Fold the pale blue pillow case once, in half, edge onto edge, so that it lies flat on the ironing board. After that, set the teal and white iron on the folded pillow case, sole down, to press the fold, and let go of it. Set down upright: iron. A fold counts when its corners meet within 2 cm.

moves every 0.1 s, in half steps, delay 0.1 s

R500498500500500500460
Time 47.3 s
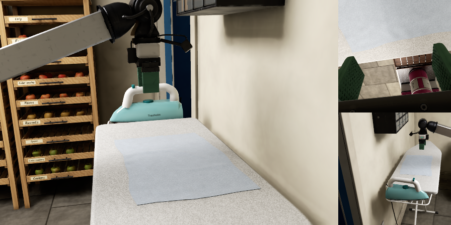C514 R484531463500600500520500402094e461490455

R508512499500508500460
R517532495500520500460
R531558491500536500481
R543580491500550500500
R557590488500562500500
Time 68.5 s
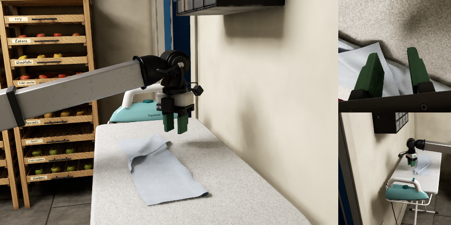C514 R500566484500600500583501445035e478521474

R491512508500494500500
R485526517500488500500
R481534521500484498500
R481534519500484498500
R488530510500490500500
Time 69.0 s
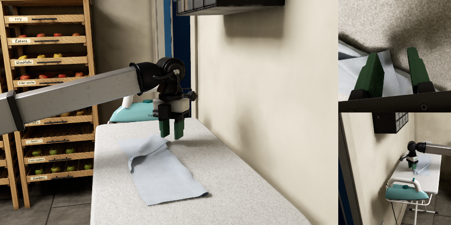C514 R497572487500600500588500453035e475526477

R496524503
R500512500
hold
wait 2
R502504500500500500493
hold
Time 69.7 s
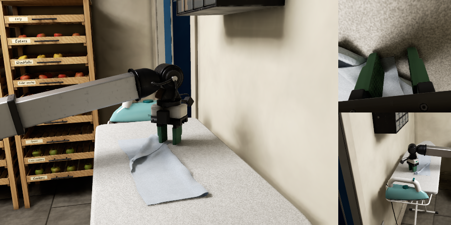C514 R496576488500600500589500455034e473530478

R500504500500500498493
R502502498500502498493
R502502498500502498493
R504502497500500498493
R502502498500500500493
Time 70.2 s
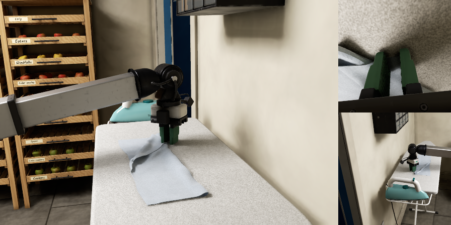C514 R496576488500600500589500455017e473530479

R502504498500500500494
R502504498500500498496
R502502498500500498497
hold
R502504498500500500497
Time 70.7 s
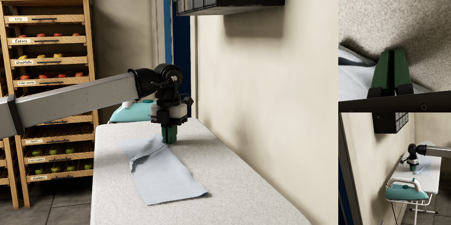C514 R496576488500600499589500455005e473530479

hold
hold
hold
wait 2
R492480503502496500500
R483458507502488500500
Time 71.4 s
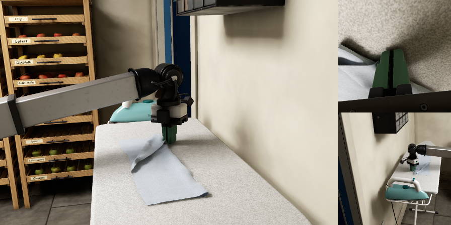C514 R496575489500600499590500456002e473530479

R468442514502478500500
R455436520500470500500
R441438524500462500500
R433452526500454500500
R429476524500450500500
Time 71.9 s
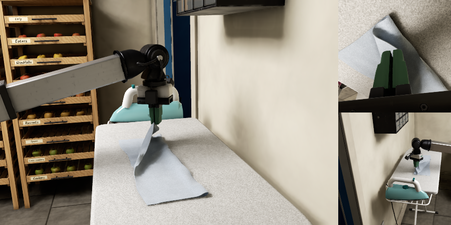C514 R484561494500600500598500481002e464517482

R428502520500448500500
R439524512500456500500
R456532505500468500500
R476522504500482500500
hold
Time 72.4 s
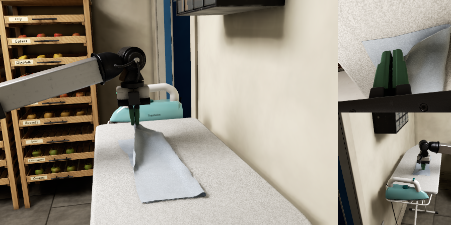C514 R469564497500600500598500519002e448519486

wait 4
R502498498
hold
hold
hold
R500498498
R500498498502498498500
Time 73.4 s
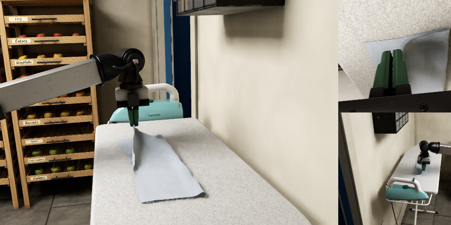C514 R469564498500600500598499520002e447520486

R491506497505498483500
R482514499508496464500
R473518498510494450500
R473518496513494443500
R471518497515494443500
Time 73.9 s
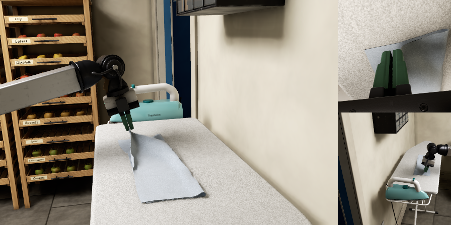C514 R465568497528596507593471522002e433524483

R469518499513494447500
R473518498510494462500
R479516497506496477512
R490510500
R498502500502498498500
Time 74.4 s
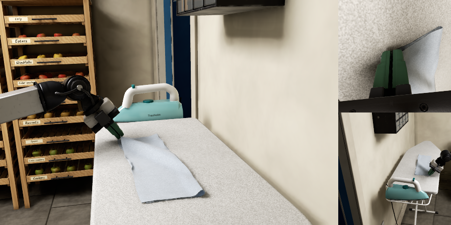C514 R458573497559579517576439522004e409537476

hold
R500498498
R487494494
R474488490499500504500
R478482490494500523500
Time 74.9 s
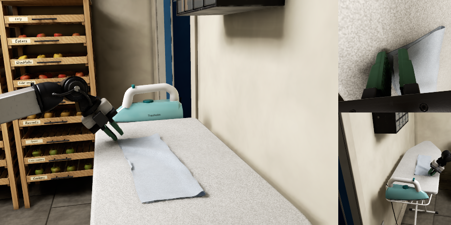C514 R456572497559579518576439522014e407537475

R492476489487500545521
R507474491483500558500
R513474492482500562500
R513474494482500560500
R511476496485500553500
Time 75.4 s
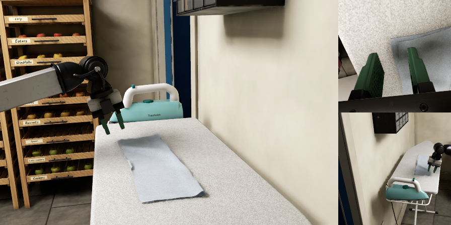C514 R455566494519598506594480528035e421524478

R508484497491500532500
R504494497496500513500
hold
hold
R502482514500510500500
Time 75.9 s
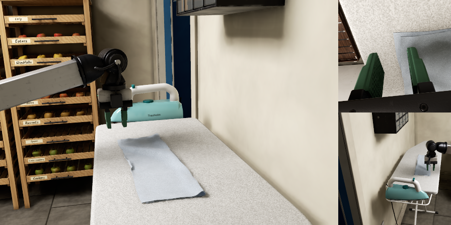C514 R456564494499600500596500528035e435520482

R504464534500522500540
R507454564500538500540
R507450586500552500540
R507446602500562500535
R508446608502566500500
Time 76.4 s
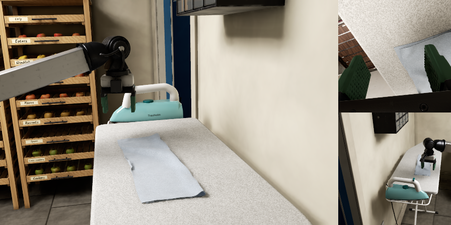C514 R457554509500600500600500497080e436512494

R509448610502568500500
R509448610500568500500
R509450610500570500500
R507454612502570500500
R507464612502570500500
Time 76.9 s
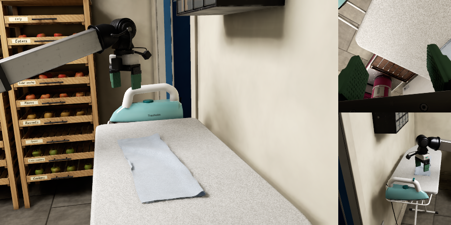C514 R459541539500600500578500438080e440499522

R505476611500570500500
R504488605500566500500
R502494593502560500500
R500496573502546500500
R502498548502532500500
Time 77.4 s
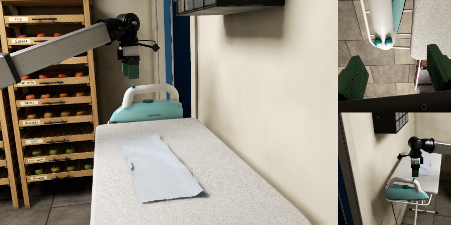C514 R460537567501600500530500405080e442494549

R502498522502518502500
R499496506500506502500
R500496498500500500500
hold
R503500495
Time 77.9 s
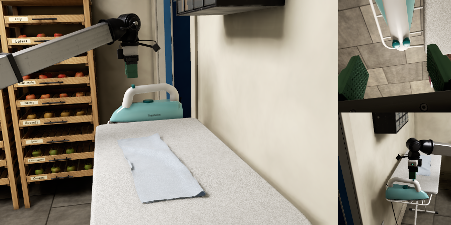C514 R460537572500600500520500402080e442494556

R520508499500498500500
R539518502500496500500
R555528503500496500500
R561536504502496500500
R553544503502496500500
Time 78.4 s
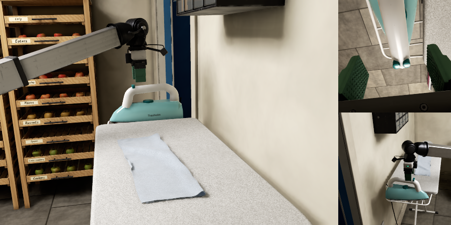C514 R469542573500600500522500402080e449497556

R536550500
R520546501500498500500
R510538500
R504522499
hold
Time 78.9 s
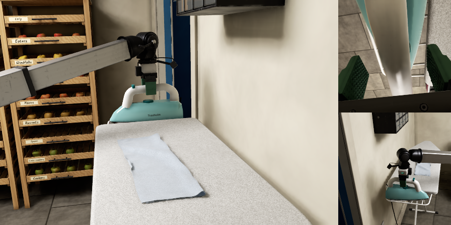C514 R476554574500600500524500403080e457509557

hold
R500496498500500500460
R500496498500500500460
R502496498500500500460
hold
R500498498500500500460
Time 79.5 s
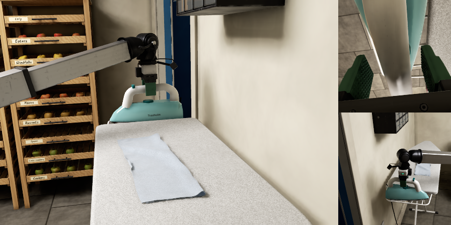C514 R476555574500600500524500403051e457510557

R500498498500500500460
hold
hold
hold
hold
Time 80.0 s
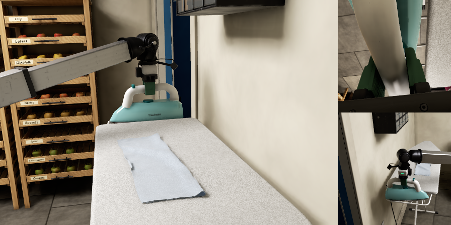C514 R476555573500600500524500403029e457510557

hold
hold
hold
hold
hold
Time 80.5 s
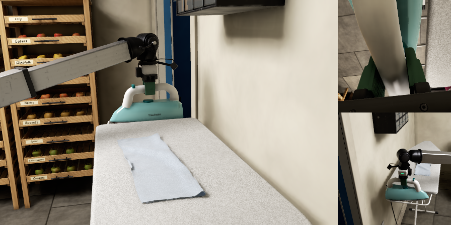C514 R476555573500600500524500403029e457510557

hold
R500472500
R500446498
R499420484500494500500
R502408463500486500500
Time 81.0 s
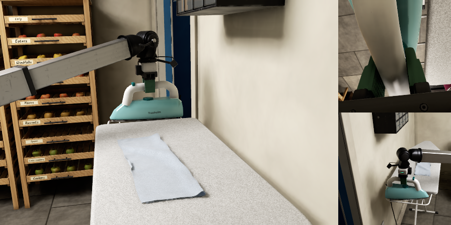C514 R476551574500600500524500403029e457506557

R504432428500470500500
R507466397500458500500
R508488379500452500500
R506486379500450500500
R506486379500450500500
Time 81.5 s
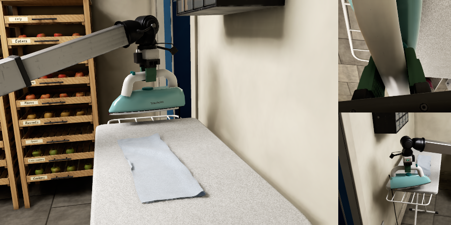C514 R477540554500600500552500414029e458496538

R506488379500450500500
R508488379500452500500
R508488379500452500500
R508488379500450500500
R506488379498450500500
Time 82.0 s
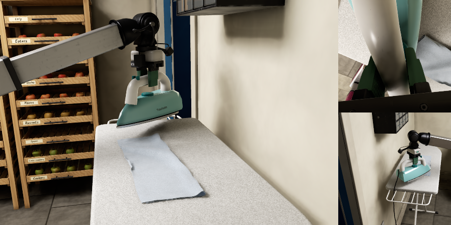C514 R479539522500600501585500448029e458496509

R506488379498452500500
R506488379500452500500
R508488379500452500500
R508488379498450500500
R506488379498450500500
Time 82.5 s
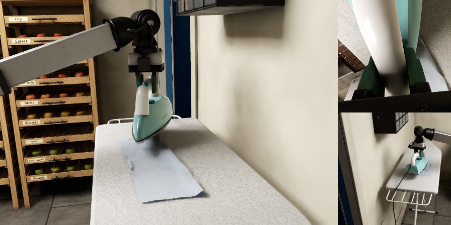C514 R481539490500600501600500492029e459496479

R506490383498454500500
R505504400498468500500
R504518418498482500500
R502524439
R502520455
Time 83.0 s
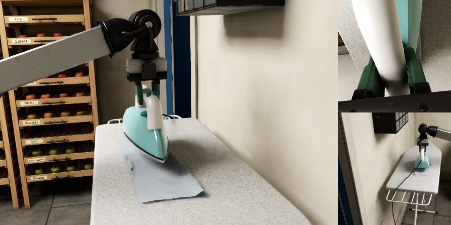C514 R483542462500600500596500527029e460499454

R502508475
hold
hold
hold
hold
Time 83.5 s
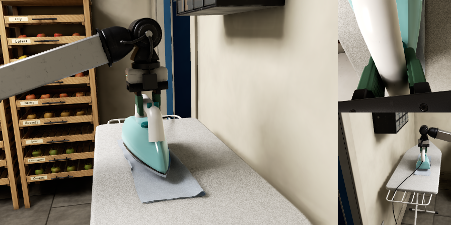C514 R483546456500600500596500527029e460503449

hold
hold
hold
hold
hold
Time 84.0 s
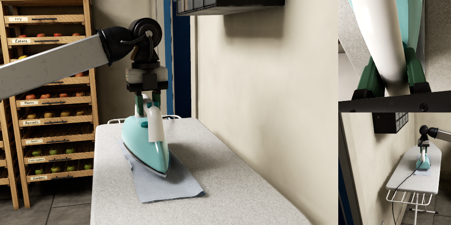C514 R483546456500600500596500527029e460503449

hold
hold
hold
R500494498
R500498498
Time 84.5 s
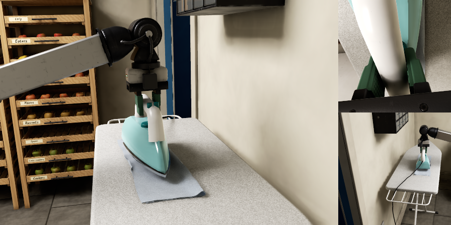C514 R483546456500600500596500527029e460503449

R500502498
R500502498
R500502498
R500500498
R500500498
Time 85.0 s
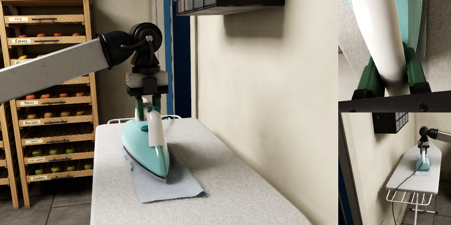C514 R483549456500600500596500527029e460505449

R500502498
R500504500
R500490500
hold
R500492498
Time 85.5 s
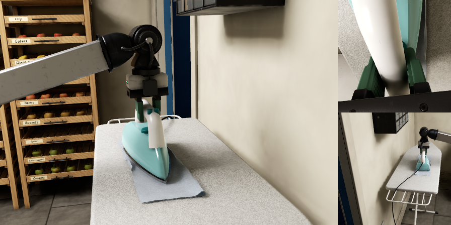C514 R483549456500600500596500527029e460506449

hold
hold
hold
hold
R500492498
R500502498500498500540
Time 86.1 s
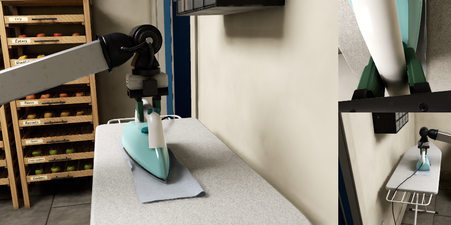C514 R483549456500600500596500527029e460506449

R500502498500498500540
R500502500498498500538
hold
R500500500500500500500
hold
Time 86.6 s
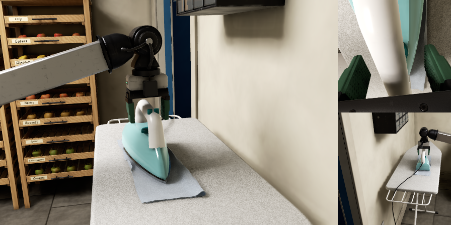C514 R483550456500600500596500528074e460507449

R500494498
R500476500
R500454500
R502434498
R502424489
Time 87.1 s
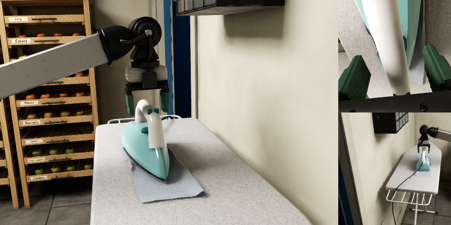C514 R483543456500600500596500528074e460502449

R509432468
R516448449
R517464446
R513478455
R508490474
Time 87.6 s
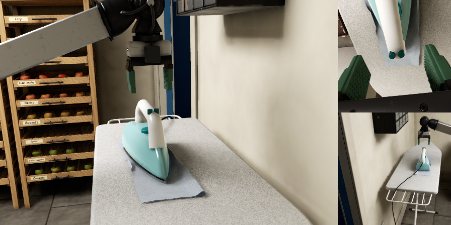C514 R486529446500600500596500528074e463488441

hold
hold
hold
hold
hold
